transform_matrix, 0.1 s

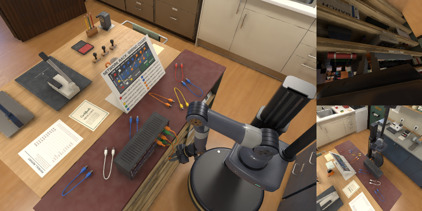R 255 -394 674, 44 -56 -70, 75 66 -6, 13. Base. Camera 735 -166 2005, -48 -33 -82, -57 82 0
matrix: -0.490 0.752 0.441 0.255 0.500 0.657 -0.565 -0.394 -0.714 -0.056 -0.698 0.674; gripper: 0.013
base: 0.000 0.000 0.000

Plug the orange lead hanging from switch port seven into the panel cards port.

matrix: -0.489 0.752 0.441 0.255 0.500 0.657 -0.565 -0.393 -0.715 -0.056 -0.697 0.675; gripper: 0.000
